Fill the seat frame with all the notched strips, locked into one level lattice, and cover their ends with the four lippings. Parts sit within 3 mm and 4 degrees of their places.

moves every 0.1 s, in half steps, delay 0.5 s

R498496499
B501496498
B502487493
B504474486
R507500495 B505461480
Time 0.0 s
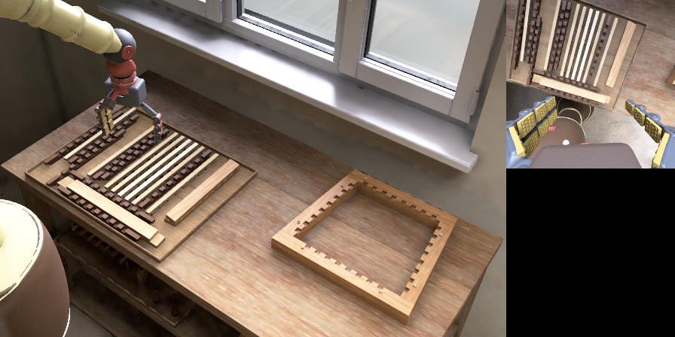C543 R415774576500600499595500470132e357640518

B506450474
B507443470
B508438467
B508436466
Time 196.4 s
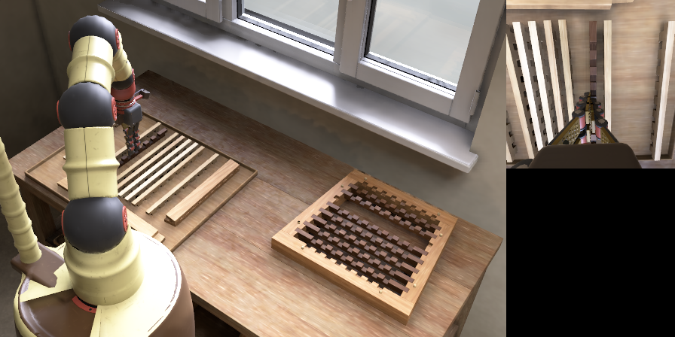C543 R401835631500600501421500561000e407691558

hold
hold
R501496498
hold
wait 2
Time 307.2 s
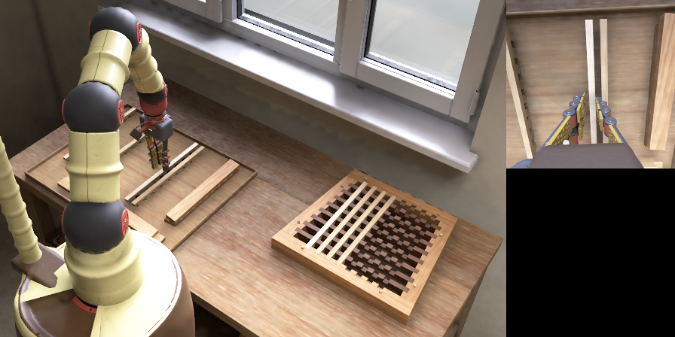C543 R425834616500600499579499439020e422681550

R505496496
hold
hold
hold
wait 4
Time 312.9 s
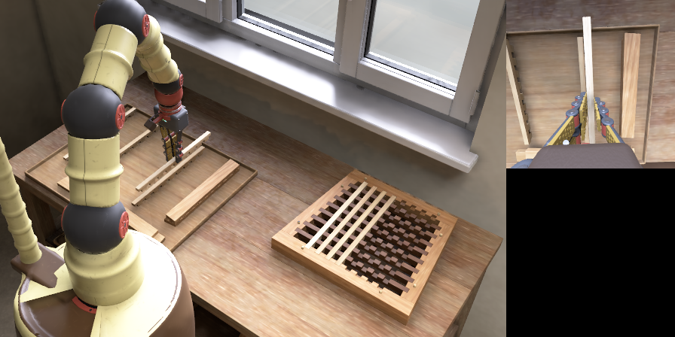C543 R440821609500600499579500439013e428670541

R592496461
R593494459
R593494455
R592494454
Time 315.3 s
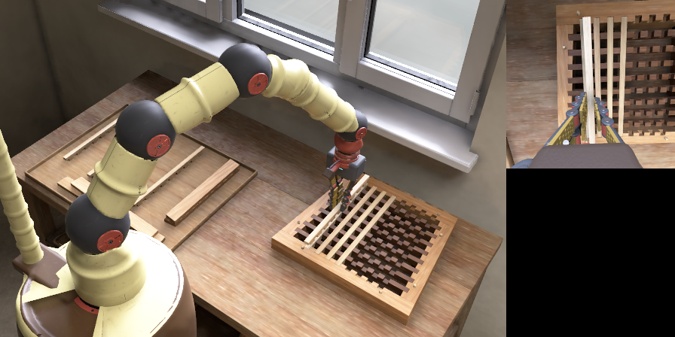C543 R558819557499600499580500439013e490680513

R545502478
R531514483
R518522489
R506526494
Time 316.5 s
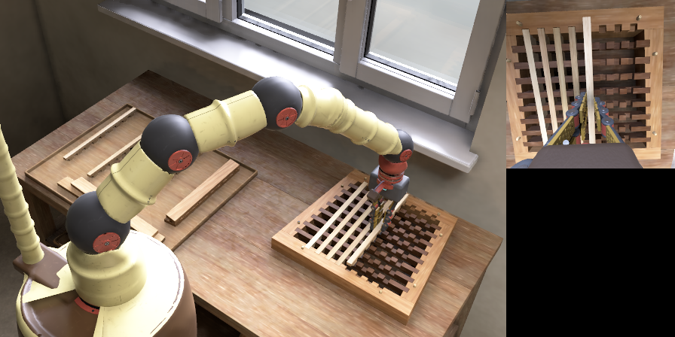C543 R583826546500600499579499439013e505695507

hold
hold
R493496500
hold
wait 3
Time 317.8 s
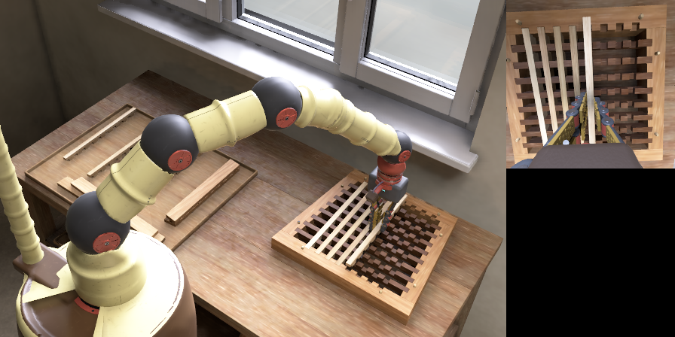C543 R583827546500600499579499439013e505696507

R499498497
R498498496
R498498496
hold
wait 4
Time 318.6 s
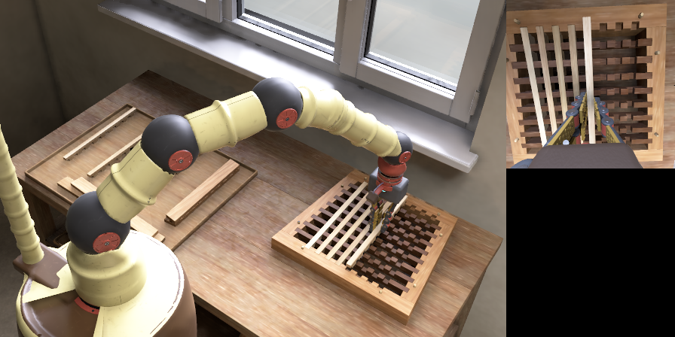C543 R583827545500600499579499439013e506696507

hold
hold
hold
hold
R497496498
R497498498
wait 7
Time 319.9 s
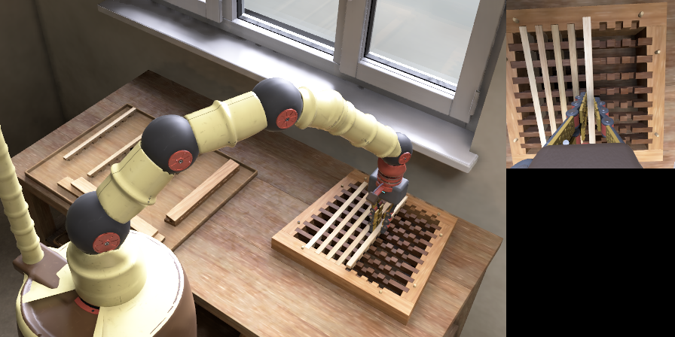C543 R583827545500600499579499439013e506696507

hold
hold
hold
hold
R497496501
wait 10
R497498501
R497500501
R497504501
R498504499
R497504498
R497504498
R497504498
R496504500
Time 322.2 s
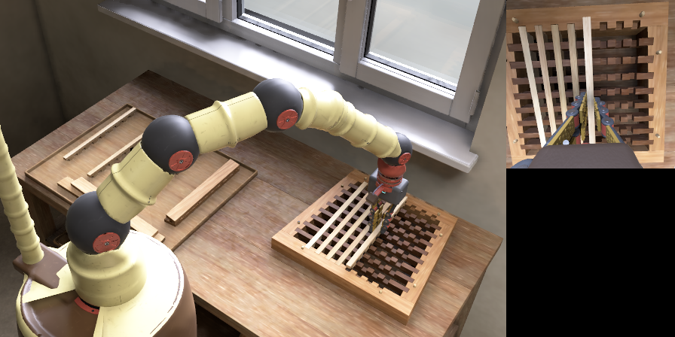C543 R583828546500600499579499439013e506697507

R496502500
hold
hold
hold
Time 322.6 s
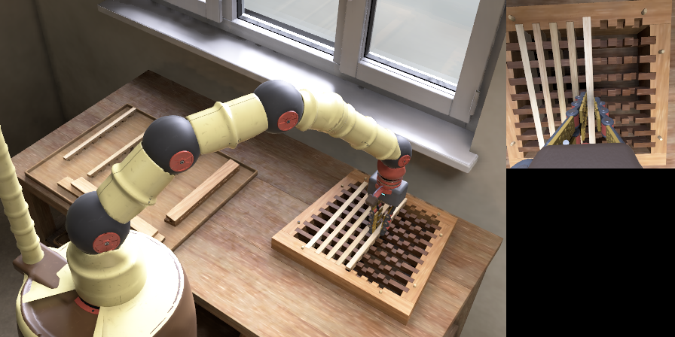C543 R583830545500600499579499439013e506698507

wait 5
R498498499
hold
R498498499
R498498499500500500500
hold
hold
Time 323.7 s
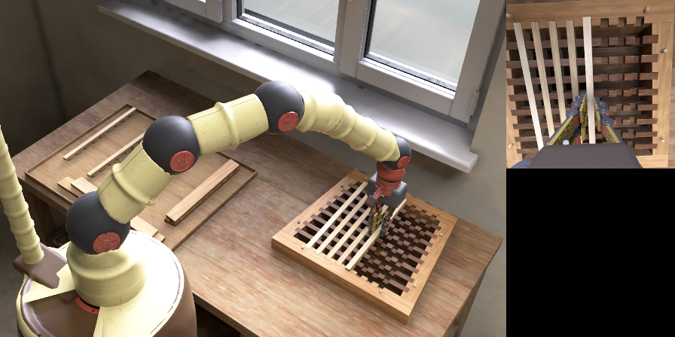C543 R583831545500600499579499439013e506698507

hold
hold
hold
R498498499500500500515
R498498499500500500507
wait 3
R496498500
hold
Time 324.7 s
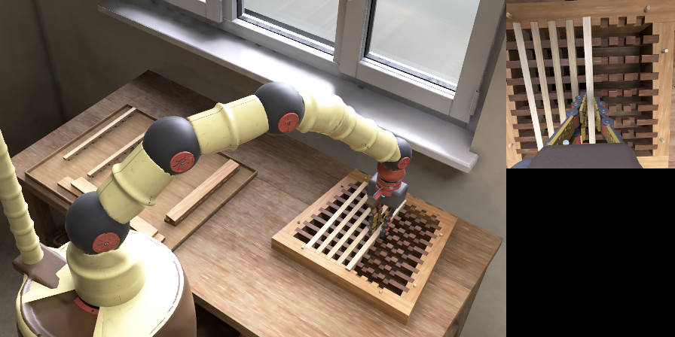C543 R583831545500600499580500439013e507699507

hold
hold
hold
hold
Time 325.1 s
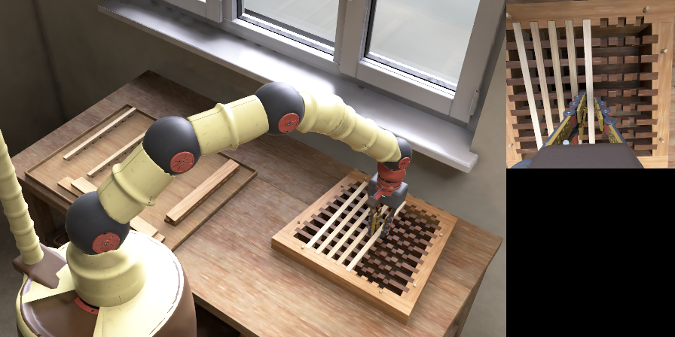C543 R583831545500600499580500439020e507699507

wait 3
R497496501
R498490499
R498482499
R496468500
R492458502
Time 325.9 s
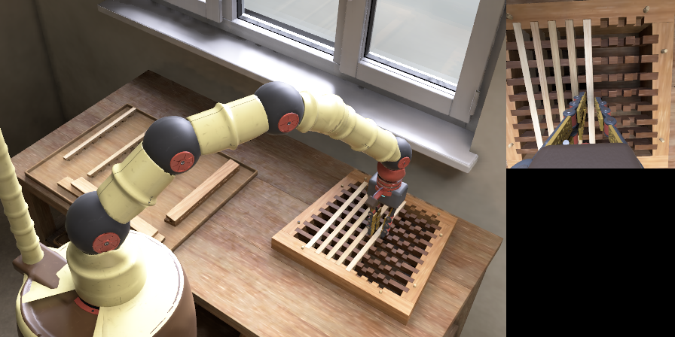C543 R583831545500600499580500439020e507699507

R478452510
R460456516
R438470527
R422486531
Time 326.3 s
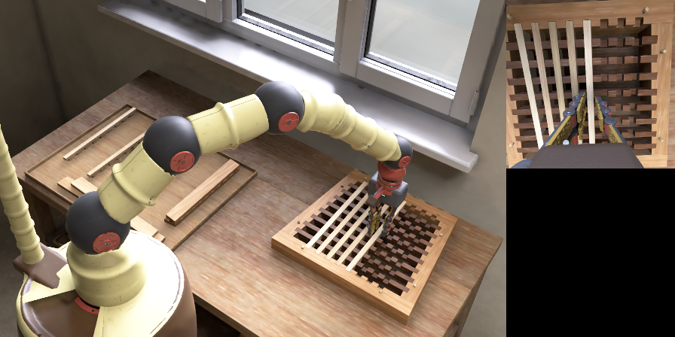C543 R583830545500600499580500439020e506698507

R411492538
R408492539
R405492540
R402494538
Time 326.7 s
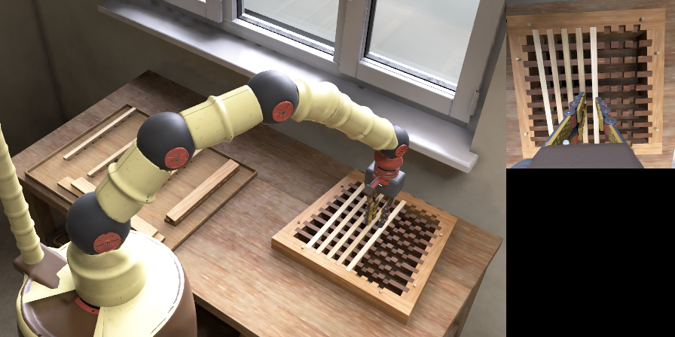C543 R579822547500600499580500439020e502690507

R403490539
R403490539
R402492538
R398496536
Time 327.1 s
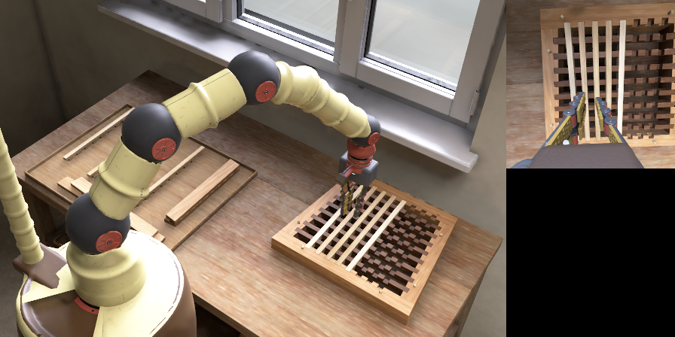C543 R562820555500600499580499439020e493682511

R402496538
R404496542
R404498542
R402498541
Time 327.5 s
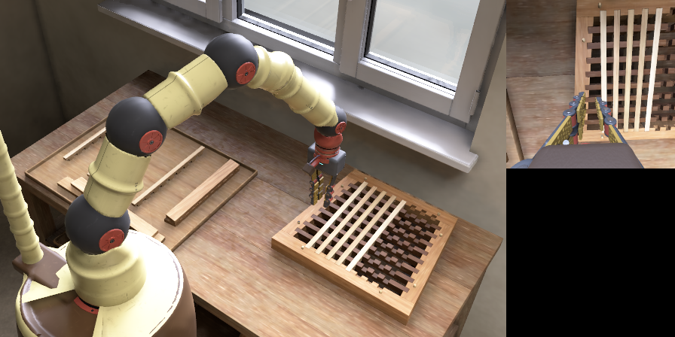C543 R541819564500600499580499439020e482675516

R401498540
R402498538
R404494537
R405494535
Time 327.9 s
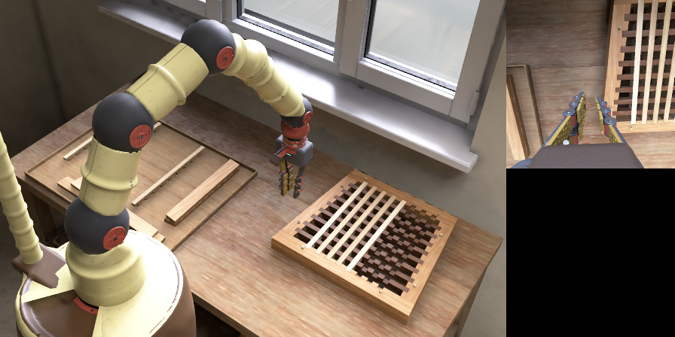C543 R521819572500600499579499439020e471671520

R406494538
R405496540
R404496537
R404498537
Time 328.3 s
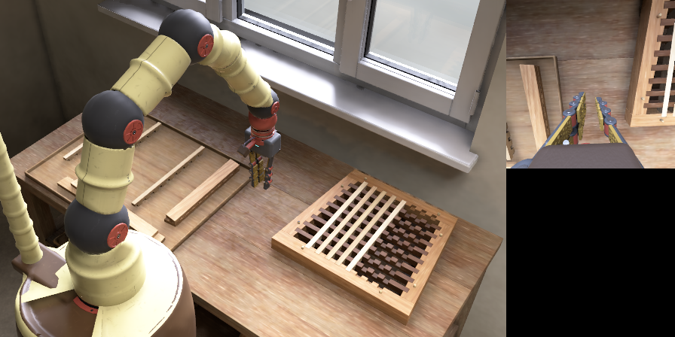C543 R500819581501600499580499439020e460668525

R406496538502498501500
R409496542
R409494545
R410494543
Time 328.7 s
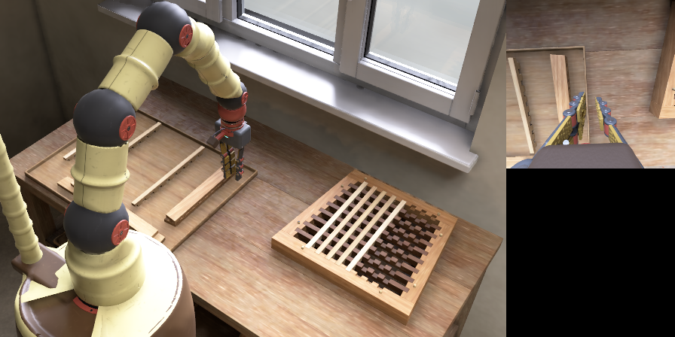C543 R479818590501600499580499439020e450667530

R415494539
R424498535
R435506529
R444518521
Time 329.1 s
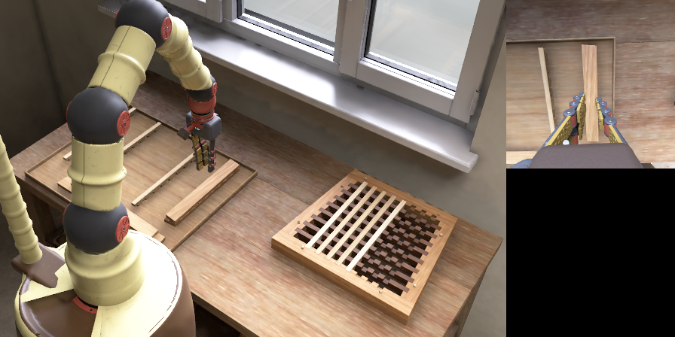C543 R459818599501600499580499440020e439667534

R460530514
R475540507
R491544499
R499538497
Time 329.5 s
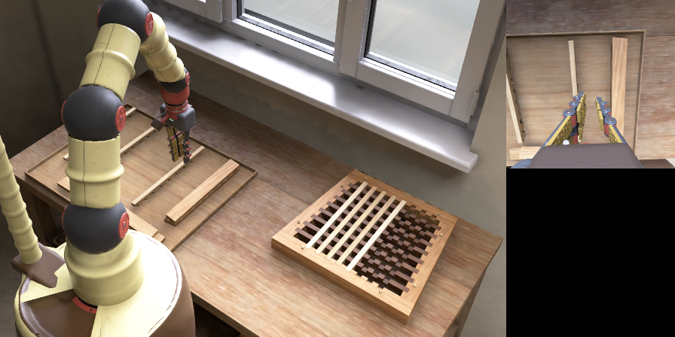C543 R441818608501600499580499440020e429668539

R500530496
R500524496
R500518496
R500510496
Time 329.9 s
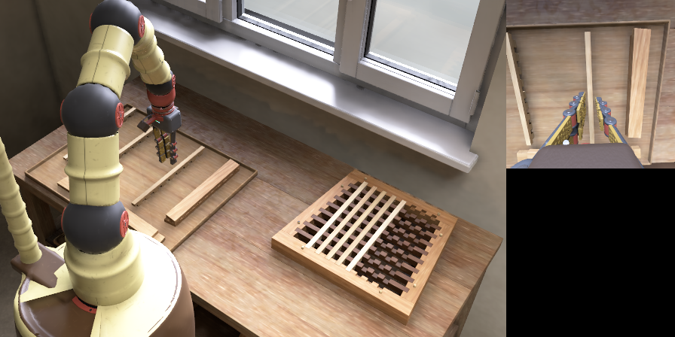C543 R432825611501600499580499440020e425673544

hold
hold
hold
hold
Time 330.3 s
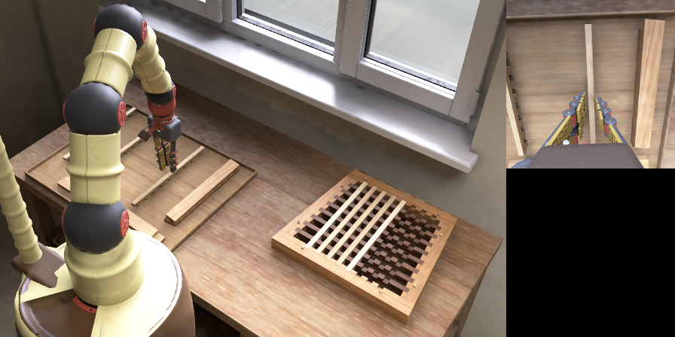C543 R432832611500600499580499440020e425678547

hold
hold
hold
R505496496
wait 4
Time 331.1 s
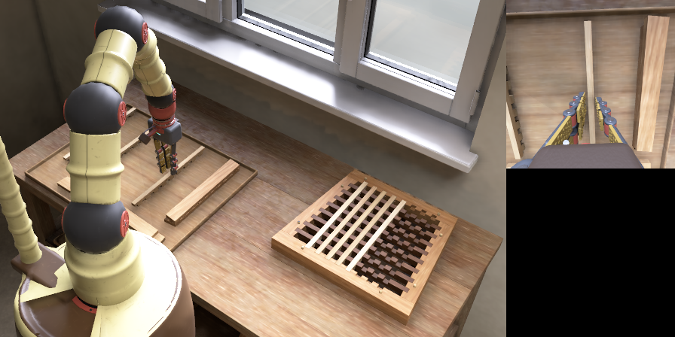C543 R432834611500600499580499440020e426679548

hold
hold
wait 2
R498498496
R496500495
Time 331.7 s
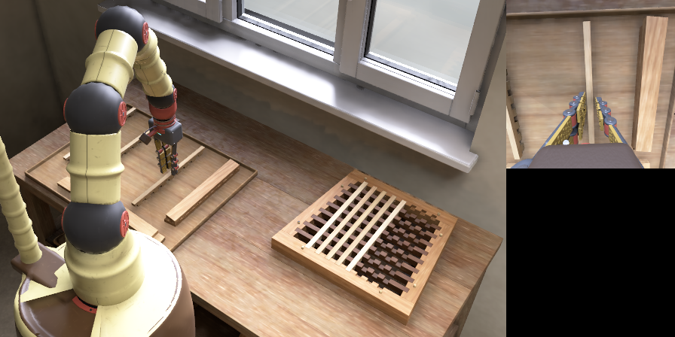C543 R432834611500600499580499440020e426679548

R496502495
R498504496
R498506496
R500506496
R500504496
R500502496
R499502497
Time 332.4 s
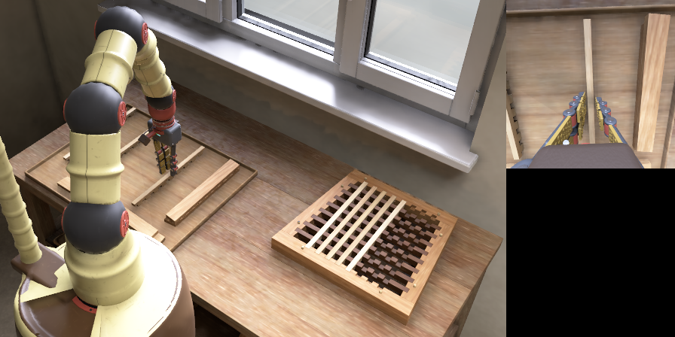C543 R431835611500600499580499440020e425679548

R501500498
hold
hold
hold
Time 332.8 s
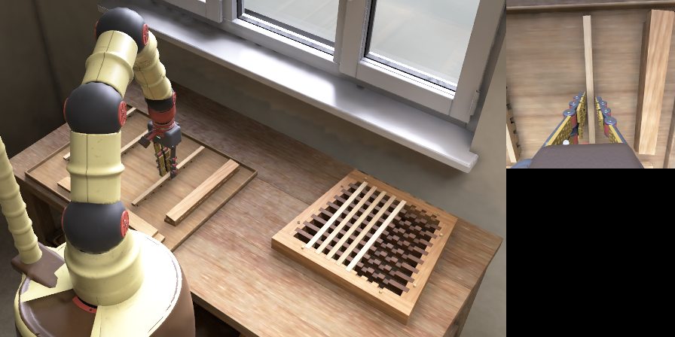C543 R431837610500600499580499440020e425681549

hold
hold
R499496497500500500489
hold
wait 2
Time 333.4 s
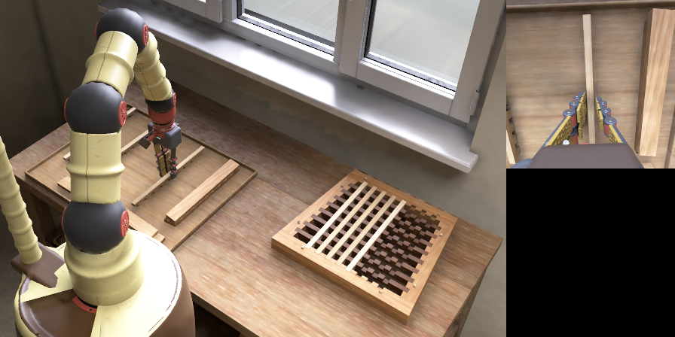C543 R431837610500600499580499440020e426681549

hold
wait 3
R501496498500500500496
R501496498500500500504
hold
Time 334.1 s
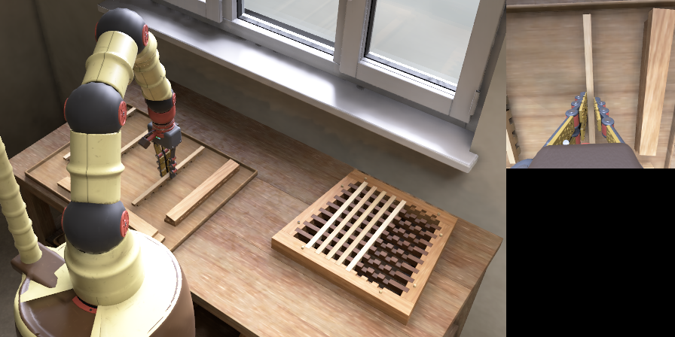C543 R431837610500600499580499440014e425681549

hold
hold
hold
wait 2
R499490497
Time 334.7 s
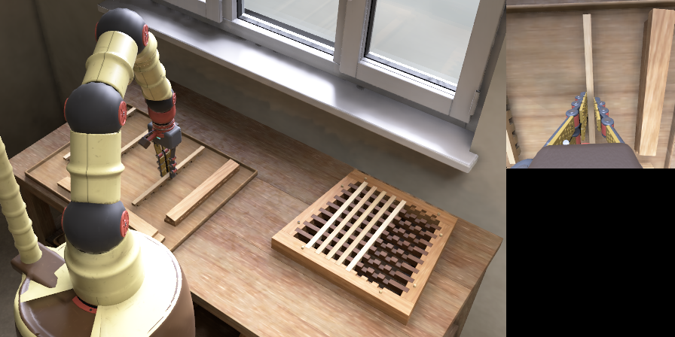C543 R431837610500600499580499440013e425681549

R499482497
R499470497
R500460496
R505448496
R515442495
R538448483
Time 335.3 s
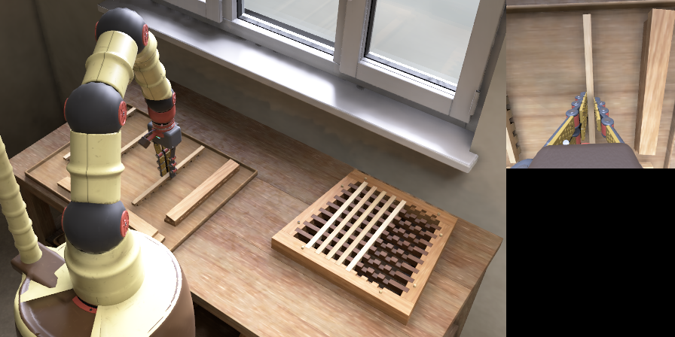C543 R431837610500600499580499440013e425681549

R562462469
R583478460
R593490459
R593496459
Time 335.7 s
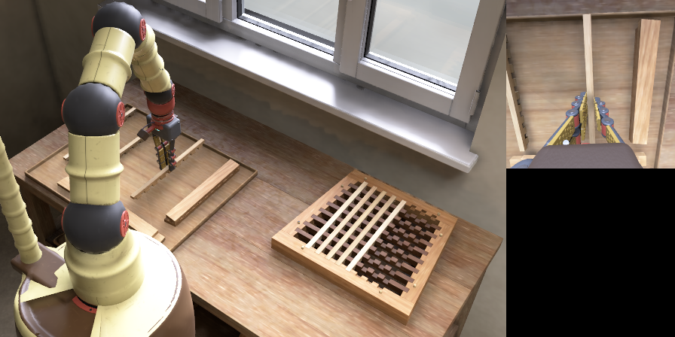C543 R432828610500600499580499440013e425676545

R590494460
R588490456
R588490452
R591490451
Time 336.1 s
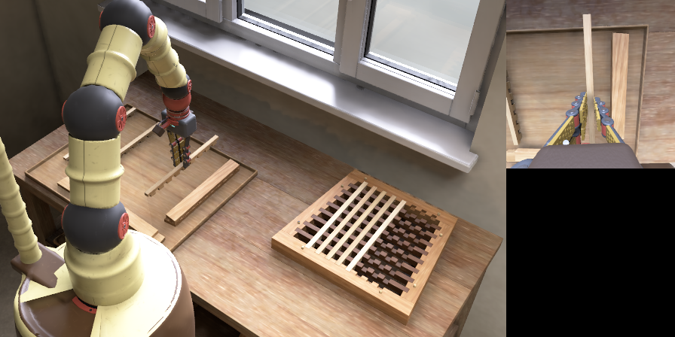C543 R446822604500600499580500440013e431669539

R593492455
R594496457
R594498457
R594498457
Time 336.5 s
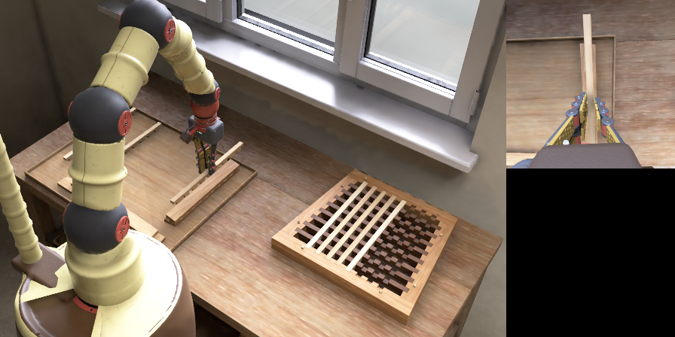C543 R465821595499600499580500440013e442668534

R595494456
R595494456
R594494457
R592494461
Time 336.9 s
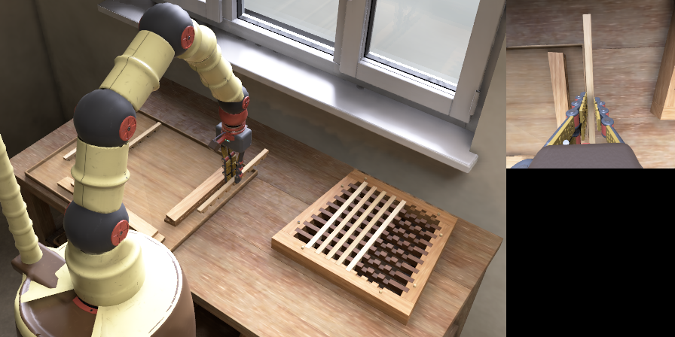C543 R485820586499600499580500440013e452667529

R590494464
R590496464
R589498459
R589494459
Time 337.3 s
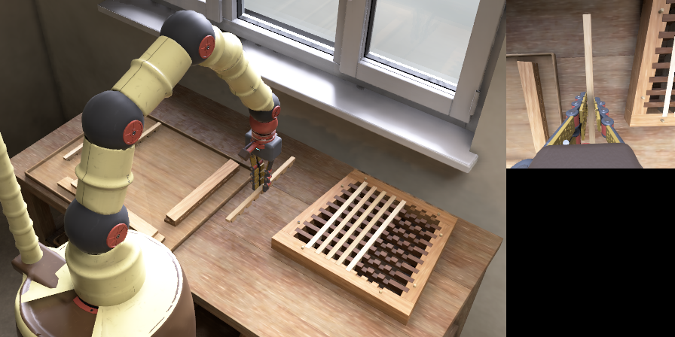C543 R505820577499600499580500440013e463668524

R591492463501502498500
R591494458
R591496455
R591494455
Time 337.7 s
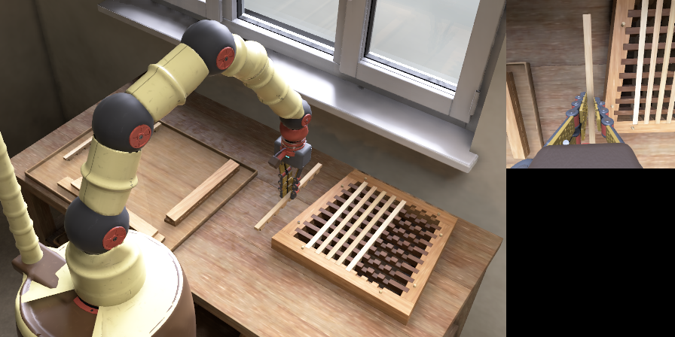C543 R524820569499600499580500440013e473671520

R590492457
R590492460
R590492460
R584492463
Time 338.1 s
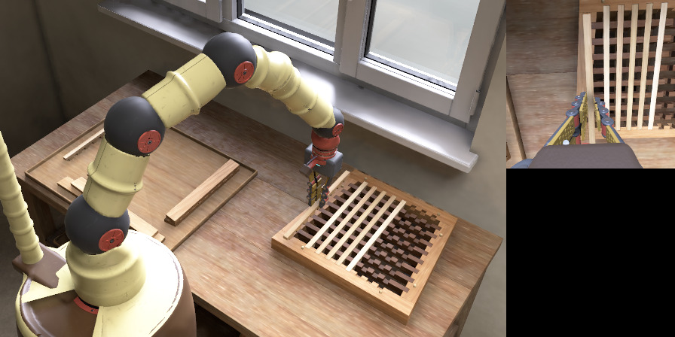C543 R544819561499600500580500439013e483675515

R574492464
R564490465
R559492467
R550496474
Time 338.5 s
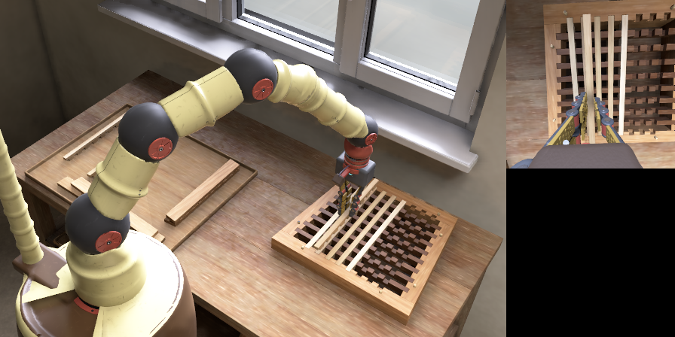C543 R564819552499600500580500439013e493681510

R541506482
R528516488
R515526490
R505528496
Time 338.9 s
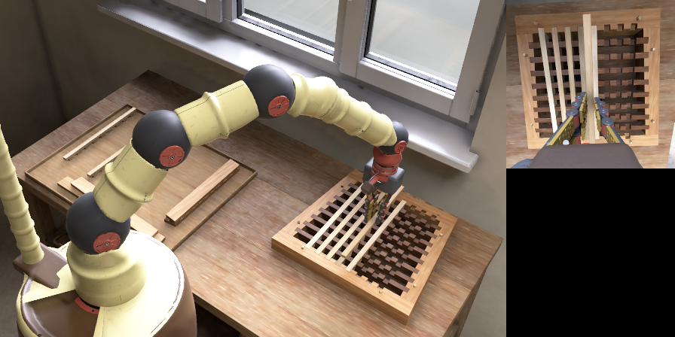C543 R580817544499600500580500439013e501687505

R500524500
R498516499
R497510498
R497502498
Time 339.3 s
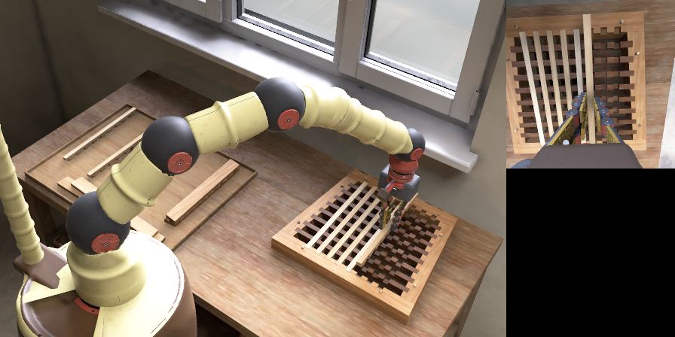C543 R588821540499600499580500439013e506693503

hold
hold
hold
hold
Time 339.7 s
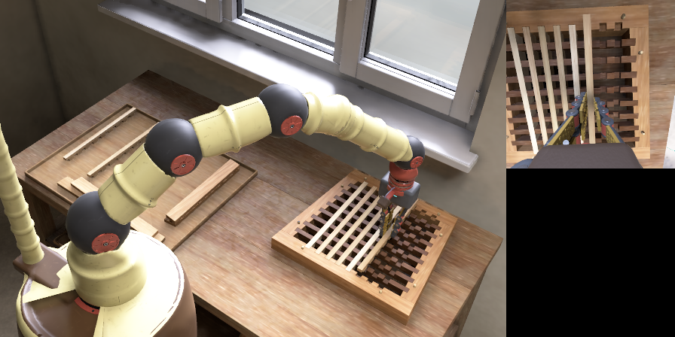C543 R589826540500600499580500439013e508698504

hold
hold
R495496501
hold
R496494500
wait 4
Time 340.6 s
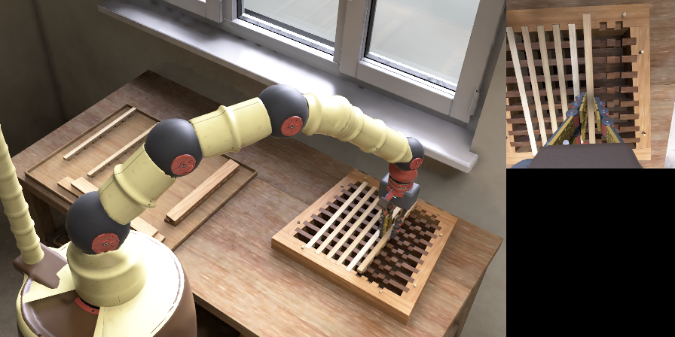C543 R589826540500600500580500439013e508698504

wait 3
R497498498
R498498496
R498498496
R498498496
hold
hold
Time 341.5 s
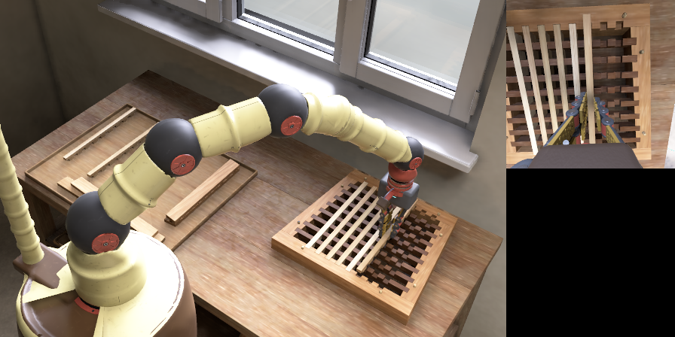C543 R588826540500600499580500439013e508698504

hold
hold
hold
hold
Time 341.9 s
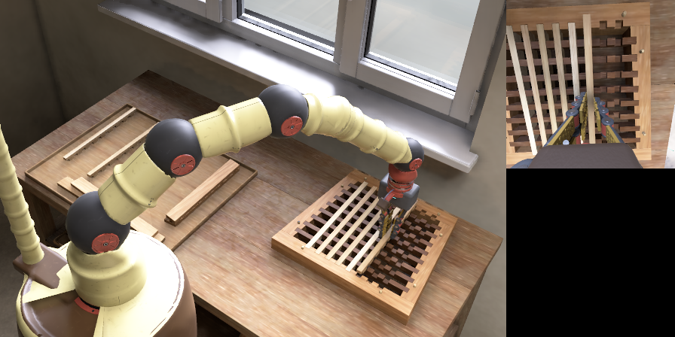C543 R589827540500600499580500439013e508698504

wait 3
R497498501
R497500501
R496502500
R497502498
R498504499
R498504499
R497504501
R496504500
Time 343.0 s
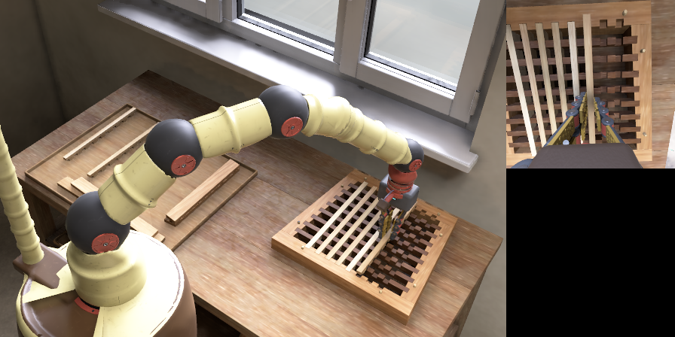C543 R589828540500600499580500439013e508698504

R496504500
R498504499
R498504499
R498502499
